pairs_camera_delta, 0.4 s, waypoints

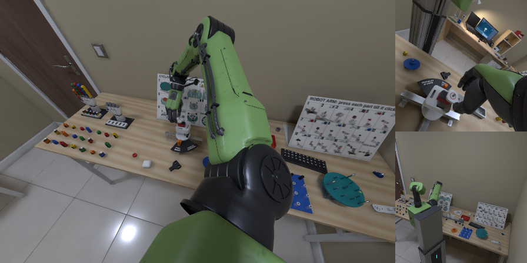R -108 -75 686, -4 64 77, -34 71 -61, 39, tips 15 20 124, 23 74 125, 6 74 126, -10 40 66. Base. Head -58 50. Camera 673, 0 -64 -77

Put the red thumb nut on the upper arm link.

position x=+0 y=-31 z=-36 rotation rx=-4.2 ry=+2.8 rz=-2.3 grip=-1 thumb thumb_x=+0 thumb_y=+0 thumb_z=+0 index index_x=+0 index_y=+0 index_z=+1 middle middle_x=+0 middle_y=+0 middle_z=+0 ring ring_x=+0 ring_y=+0 ring_z=+0 | base forward=+0 left=+0 turn_left=+0.0
